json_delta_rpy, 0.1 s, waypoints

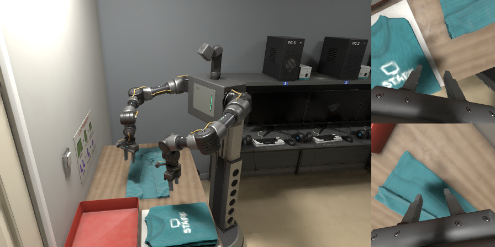R 581 -159 191, 8 -1 -100, 45 -89 5, 48. L 457 186 167, -11 -4 -99, -86 -49 11, 49. Base. Camera 1041 1160 1025, -51 -76 -39, -84 55 2

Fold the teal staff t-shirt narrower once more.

{"right": {"position": {"x": 13.9, "y": 30.4, "z": 6.2}, "rotation": {"roll": 0.2, "pitch": -2.1, "yaw": -11.2}, "grip": 0.41}, "left": {"position": {"x": -2.0, "y": -26.9, "z": 13.3}, "rotation": {"roll": 0.5, "pitch": -0.2, "yaw": 3.4}, "grip": 0.40}}
